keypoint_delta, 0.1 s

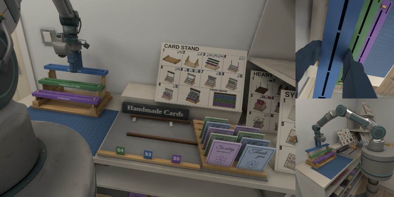R -369 295 861, -1 100 -8, -13 -8 -99, 51. Base. Camera 478, 4 45 89, 100 -8 0

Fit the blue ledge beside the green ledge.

R500503500498500490501502512 B500500500
